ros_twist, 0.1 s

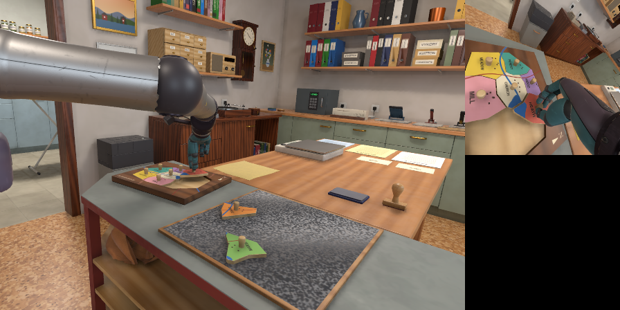R 703 53 59, 0 0 -100, 68 73 -1, 6, tips 16 37 123, 23 59 125, 6 58 124, -10 43 56, -22 42 51. Camera -14 -565 330, 82 53 -24, 55 -83 5

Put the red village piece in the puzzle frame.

twist: {linear: {x: 0.000, y: 0.000, z: 0.000}, angular: {x: 0.00, y: 0.00, z: 0.00}}
gripper: {position: 0.000}
thumb: {thumb_x: 0.000, thumb_y: 0.000, thumb_z: 0.000}
index: {index_x: 0.000, index_y: 0.000, index_z: 0.000}
middle: {middle_x: 0.000, middle_y: 0.000, middle_z: 0.000}
ring: {ring_x: 0.000, ring_y: 0.000, ring_z: 0.000}
little: {little_x: 0.000, little_y: 0.000, little_z: 0.000}
